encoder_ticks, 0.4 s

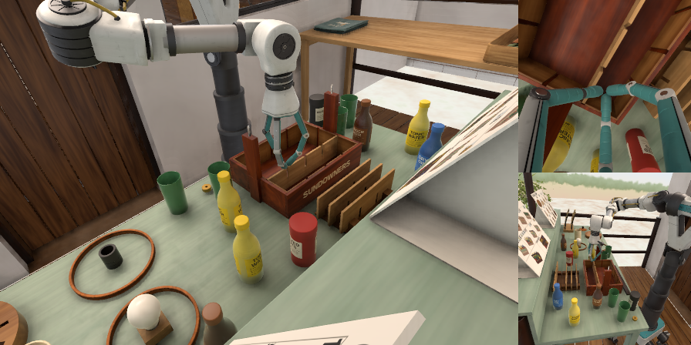R joints 36 75 -58 128 66 -81 70, 410 -365 113, 1 -1 -100, 94 -34 1, 4, tips 0 -9 196, 9 5 196, -4 5 198. Torso joints 493. Base. Camera 697 -929 566, -44 67 -60, 87 48 -9
2460,2900,1386,3499,2802,1121,2850,4,0,-9,196,9,5,196,-4,5,198,493,0,0,2048

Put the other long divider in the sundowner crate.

2547,2765,1377,3372,2761,1055,2817,19,0,-16,199,13,8,199,-14,8,199,495,0,0,2048
